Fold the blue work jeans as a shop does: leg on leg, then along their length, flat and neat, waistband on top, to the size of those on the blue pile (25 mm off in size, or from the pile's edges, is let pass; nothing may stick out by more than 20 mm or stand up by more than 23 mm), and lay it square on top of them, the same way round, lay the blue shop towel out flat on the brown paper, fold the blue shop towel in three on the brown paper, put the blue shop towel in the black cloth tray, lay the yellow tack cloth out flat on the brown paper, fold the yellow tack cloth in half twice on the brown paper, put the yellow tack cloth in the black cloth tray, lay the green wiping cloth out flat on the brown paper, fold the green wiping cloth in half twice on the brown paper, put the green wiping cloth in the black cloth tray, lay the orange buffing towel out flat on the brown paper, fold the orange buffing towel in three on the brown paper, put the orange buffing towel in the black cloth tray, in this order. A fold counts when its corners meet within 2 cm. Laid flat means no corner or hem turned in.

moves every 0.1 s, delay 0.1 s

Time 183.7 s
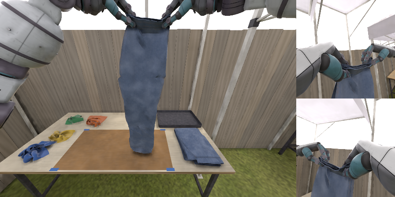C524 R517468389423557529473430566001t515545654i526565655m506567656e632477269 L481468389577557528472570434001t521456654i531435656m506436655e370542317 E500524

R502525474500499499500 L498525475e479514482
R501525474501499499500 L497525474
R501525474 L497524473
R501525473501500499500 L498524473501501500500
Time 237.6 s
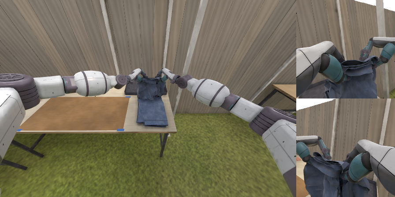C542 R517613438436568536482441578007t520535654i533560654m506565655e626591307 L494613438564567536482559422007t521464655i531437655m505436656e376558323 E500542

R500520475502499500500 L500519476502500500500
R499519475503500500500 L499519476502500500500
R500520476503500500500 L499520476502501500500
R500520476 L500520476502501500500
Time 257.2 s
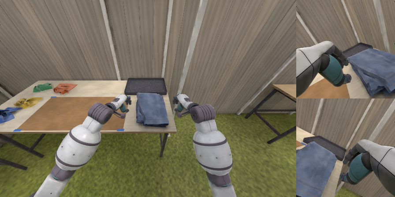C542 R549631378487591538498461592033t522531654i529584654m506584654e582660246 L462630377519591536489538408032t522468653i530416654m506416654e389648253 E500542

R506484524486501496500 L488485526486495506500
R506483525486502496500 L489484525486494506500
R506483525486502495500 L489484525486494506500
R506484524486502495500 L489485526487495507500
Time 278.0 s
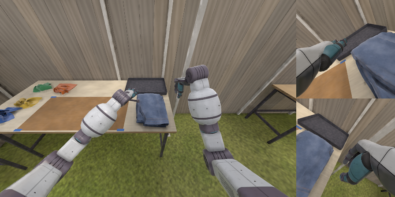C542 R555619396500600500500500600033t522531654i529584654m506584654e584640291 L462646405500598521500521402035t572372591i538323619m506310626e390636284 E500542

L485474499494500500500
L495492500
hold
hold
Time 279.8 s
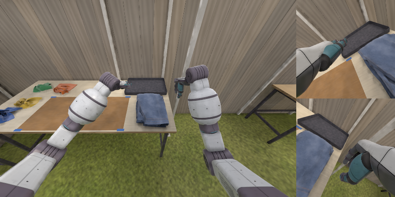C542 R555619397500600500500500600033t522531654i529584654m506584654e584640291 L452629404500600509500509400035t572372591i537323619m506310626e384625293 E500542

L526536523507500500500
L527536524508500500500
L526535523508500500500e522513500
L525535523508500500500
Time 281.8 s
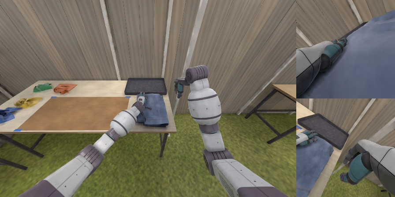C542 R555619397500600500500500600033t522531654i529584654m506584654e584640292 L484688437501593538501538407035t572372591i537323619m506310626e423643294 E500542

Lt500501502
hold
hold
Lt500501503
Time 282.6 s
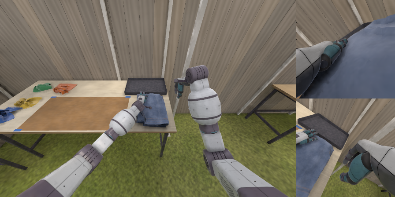C542 R555619396500600500500500600033t522531654i529584654m506584654e584640291 L484683436500593538501538407036t572373593i537323620m506310626e421642294 E500542

L508475500t500499499i500500499
L520488501
L530497503
L532501503
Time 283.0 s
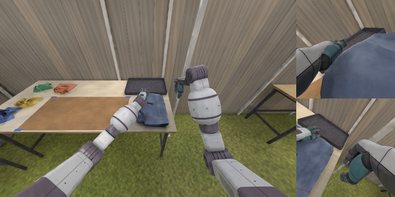C542 R555619397500600500500500600033t522531654i529584654m506584654e584640292 L490675437500593537501537407035t573372592i537323619m506310626e423640297 E500542

L524510502
L511528501t500500499e511502499
L501535500
L499528499
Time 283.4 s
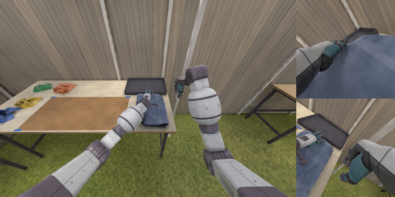C542 R555619397500600500500500600033t522531654i529584654m506584654e584640292 L498682438500593537501537407035t572372592i537323619m506310626e431640298 E500542

L500515500
L500508499t500500501
L500506499
hold
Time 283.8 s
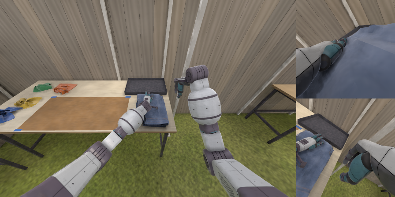C542 R555619397500600500500500600033t522531654i529584654m506584654e584640292 L498687438501593538501538407034t573371590i537323619m506310626e433641297 E500542

L499505500
Lt500501502
L499497500t500502503
L499484500t501502503
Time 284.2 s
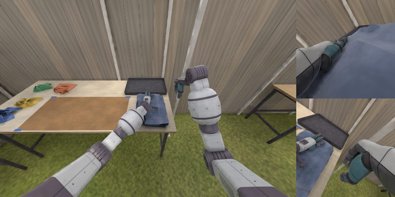C542 R555619397500600500500500600033t522531654i529584654m506584654e584640292 L498688438501592538501538408034t573371590i537323619m506310626e433642297 E500542

L499473501
L500468501t499500501
L501475489t500500499e489499499
L503490470501500500500t498499499
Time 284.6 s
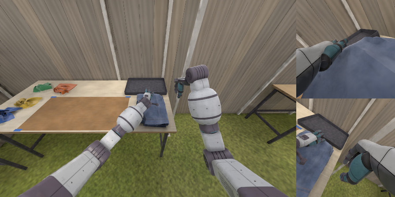C542 R555619397500600500500500600033t522531654i529584654m506584654e584640291 L498676437500593538501538407036t574373593i537323619m506310626e431641298 E500542

L505500456t500499499
L507502452501500500500t499499499
L508501453502500501500e488516468
L508504452
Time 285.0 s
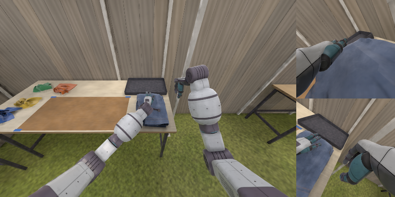C542 R555618396500600500500500600033t522531654i529584654m506584654e584640292 L500675419500592540501540408035t573372592i537323619m506310626e426647287 E500542

L507504453501500500500
L506503452501500500500
L505503451501500500500e491512467
L506502452501500500500
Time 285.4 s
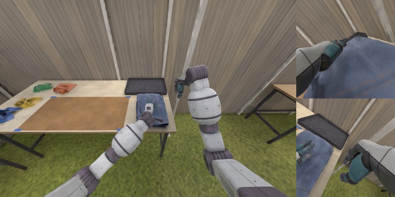C542 R555619396500600500500500600033t522531654i529584654m506584654e584640291 L503676398501591542501542409035t572372591i537323619m506310626e421654272 E500542

L506502453501500501500
L507503453501500501500e494509467
L508503453
L507503452501500500500
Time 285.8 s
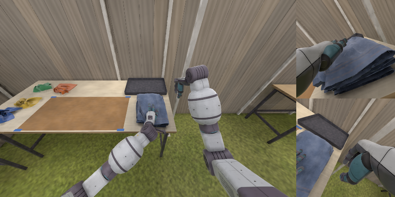C542 R555619397500600500500500600033t522531654i529584654m506584654e584640291 L506676378500590544500544410035t572372591i537323619m506310626e418658258 E500542

L505513462e496505471
L503529482
L500535497
L500530500
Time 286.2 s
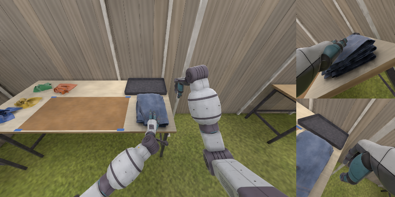C542 R555619397500600500500500600033t522531654i529584654m506584654e584640292 L507684366500589545500545411035t572372591i537323619m506310626e417661246 E500542

L500517500e500500499
L500508499
Li501502503m500503503
L500505500m500504504
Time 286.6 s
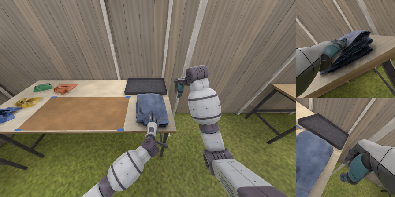C542 R555619397500600500500500600033t522531654i529584654m506584654e584640292 L507690366500588547500547412037t572372591i537321616m506308622e417661244 E500542

Li501503505m500504506
L500504500t501500501i501504505m500505506
L500497500i501505506m500506507
L500484500m500506507
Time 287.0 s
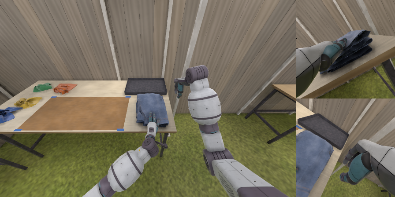C542 R555619397500600500500500600033t522531654i529584654m506584654e584640292 L507690366500588547500547412037t572372591i537321618m507308624e417661244 E500542

L500474501t500500501
L500468501e498498511
L492467505497500500500t499500500i500499499m500500499
L479468512495500500500t501500499i499498498m500498497
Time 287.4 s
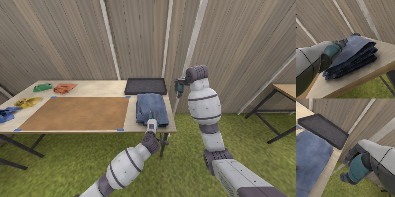C542 R555619396500600500500500600033t522531654i529584654m506584654e584640291 L507678365501589545500545411033t573372592i538325622m507313630e416661246 E500542

L470468518493500500500t499500499i499498497m500497496
L468469519491500500500e481487528
L468470519492500500500
L469469519492500500500
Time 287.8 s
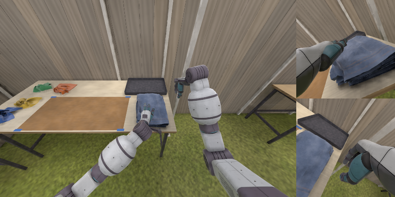C542 R555619397500600500500500600033t522531654i529584654m506584654e584640291 L494665373500593536500536407035t572372591i537323620m506311626e410657255 E500542

L468470518492500500500
L468469518492500500500t500499500e483483529
L468469518492499501500
L469469519492499500500
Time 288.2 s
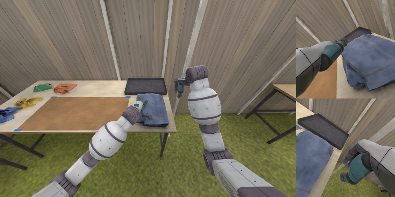C542 R555619396500600500500500600033t522531654i529584654m506584654e584640292 L480651380500597524500524403035t573372591i537323619m506311626e402650267 E500542

L469469519492500500500
L468469518492500500500t501500500
L468468518492500500500
L468469519492500500500t501501500e488476528
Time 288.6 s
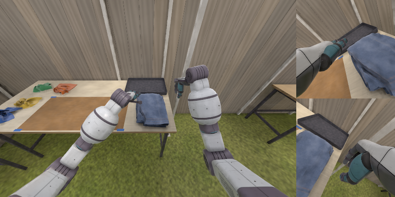C542 R555619396500600500500500600033t522531654i529584654m506584654e584640291 L467638388500599513500513401035t574372591i537323619m506311626e397642279 E500542

L468469520492500500500
L468469520492500500500t498500500
L476477514494500500500
L489489506
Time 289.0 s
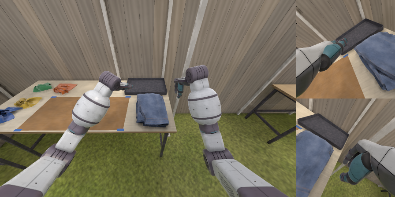C542 R555619397500600500500500600033t522531654i529584654m506584654e584640291 L453625396500600501500501400035t573372591i537323619m506311626e392632291 E500542

L498498501
hold
hold
hold
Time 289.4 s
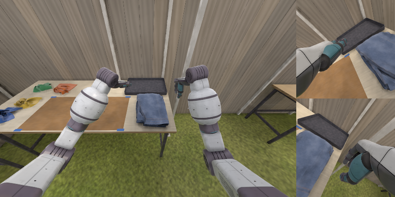C542 R555619397500600500500500600033t522531654i529584654m506584654e584640292 L452623397500600500500500400035t572372591i537323619m506311626e392630293 E500542

Lt501500501i500500501
Lt513509505i499506507m500503503
Lt527538525i496519520m499515514
Lt517574546i494530526m499533523
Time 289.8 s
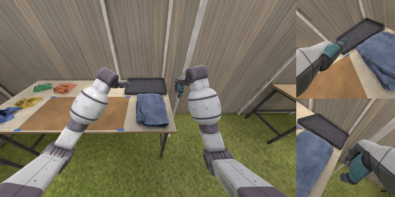C542 R555619397500600500500500600033t522531654i529584654m506584654e584640291 L452623397500600500500500400037t579377595i537326623m506312627e392630293 E500542

Lt478604556i494539526m499547524
Lt431607540m500538515
Lt431574516i498518508m500523506
Lt455536501m500512502
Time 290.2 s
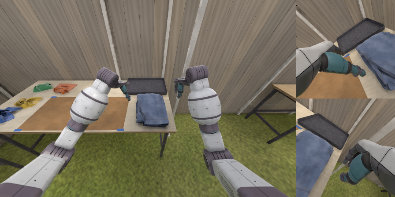C542 R555619397500600500500500600033t522531654i529584654m506584654e584640291 L452623397500600500500500400106t553490656i530366652m506361654e392630293 E500542

Lt483514496
Lt493505498m500504500
hold
hold
